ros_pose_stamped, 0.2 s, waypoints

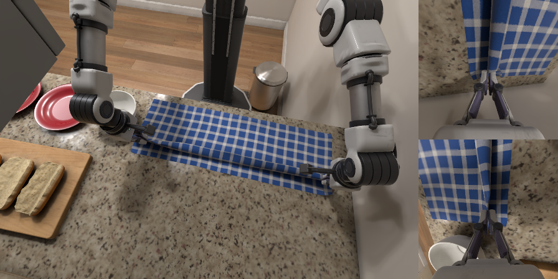R 676 -128 43, -19 17 -97, 98 2 -19, 2. L 684 453 42, -19 14 -97, -98 -1 19, 2. Camera 925 139 632, -45 -8 -89, -21 98 1
right_pose: {position: {x: 0.6764, y: -0.1281, z: 0.0428}, orientation: {x: -0.700, y: -0.703, z: 0.005, w: 0.128}}
right_gripper: {position: 0.0022}
left_pose: {position: {x: 0.6843, y: 0.4527, z: 0.0425}, orientation: {x: 0.701, y: -0.703, z: -0.118, w: 0.018}}
left_gripper: {position: 0.0016}

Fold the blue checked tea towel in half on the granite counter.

right_pose: {position: {x: 0.6785, y: -0.1281, z: 0.0419}, orientation: {x: -0.700, y: -0.703, z: 0.005, w: 0.128}}
right_gripper: {position: 0.0000}
left_pose: {position: {x: 0.6827, y: 0.4515, z: 0.0424}, orientation: {x: 0.701, y: -0.703, z: -0.119, w: 0.018}}
left_gripper: {position: 0.0000}
